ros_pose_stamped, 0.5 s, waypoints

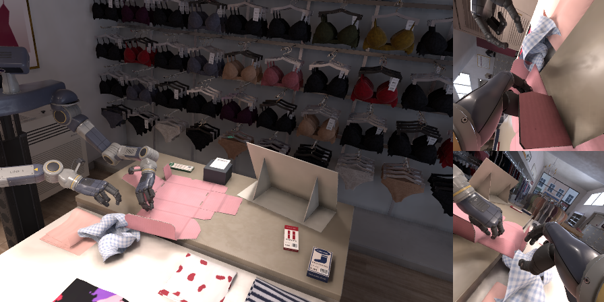R 630 -48 101, 42 29 -86, 86 18 48, 44, tips 15 18 124, 24 76 125, 6 76 125, -10 40 66, -21 39 60. L 695 92 24, 52 -11 -85, -15 97 -21, 8, tips 15 -35 124, 24 -58 125, 6 -59 125, -10 -40 66, -21 -39 59. Base. Camera 1460 -783 820, -40 82 -41, 88 46 7
right_pose: {position: {x: 0.6300, y: -0.0479, z: 0.1006}, orientation: {x: 0.587, y: 0.765, z: 0.253, w: 0.078}}
right_gripper: {position: 0.0435}
right_thumb: {thumb_x: 0.0152, thumb_y: 0.0178, thumb_z: 0.1241}
right_index: {index_x: 0.0236, index_y: 0.0763, index_z: 0.1254}
right_middle: {middle_x: 0.0061, middle_y: 0.0764, middle_z: 0.1255}
right_ring: {ring_x: -0.0099, ring_y: 0.0404, ring_z: 0.0663}
right_little: {little_x: -0.0214, little_y: 0.0390, little_z: 0.0595}
left_pose: {position: {x: 0.6952, y: 0.0917, z: 0.0242}, orientation: {x: -0.100, y: 0.955, z: -0.083, w: 0.265}}
left_gripper: {position: 0.0083}
left_thumb: {thumb_x: 0.0150, thumb_y: -0.0350, thumb_z: 0.1243}
left_index: {index_x: 0.0235, index_y: -0.0579, index_z: 0.1255}
left_middle: {middle_x: 0.0064, middle_y: -0.0588, middle_z: 0.1253}
left_ring: {ring_x: -0.0097, ring_y: -0.0398, ring_z: 0.0657}
left_little: {little_x: -0.0212, little_y: -0.0389, little_z: 0.0592}
base: {forward: 0.0000, left: 0.0000, turn_left: 0.000}

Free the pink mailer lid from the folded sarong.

right_pose: {position: {x: 0.6222, y: -0.0677, z: 0.0956}, orientation: {x: 0.663, y: 0.695, z: 0.277, w: -0.029}}
right_gripper: {position: 0.0521}
right_thumb: {thumb_x: 0.0152, thumb_y: 0.0133, thumb_z: 0.1241}
right_index: {index_x: 0.0236, index_y: 0.0798, index_z: 0.1254}
right_middle: {middle_x: 0.0061, middle_y: 0.0799, middle_z: 0.1255}
right_ring: {ring_x: -0.0100, ring_y: 0.0411, ring_z: 0.0655}
right_little: {little_x: -0.0203, little_y: 0.0390, little_z: 0.0597}
left_pose: {position: {x: 0.6959, y: 0.0920, z: 0.0226}, orientation: {x: -0.096, y: 0.956, z: -0.084, w: 0.264}}
left_gripper: {position: 0.0088}
left_thumb: {thumb_x: 0.0152, thumb_y: -0.0351, thumb_z: 0.1244}
left_index: {index_x: 0.0242, index_y: -0.0590, index_z: 0.1252}
left_middle: {middle_x: 0.0064, middle_y: -0.0582, middle_z: 0.1255}
left_ring: {ring_x: -0.0097, ring_y: -0.0403, ring_z: 0.0652}
left_little: {little_x: -0.0210, little_y: -0.0389, little_z: 0.0593}
base: {forward: 0.0001, left: 0.0001, turn_left: 0.001}
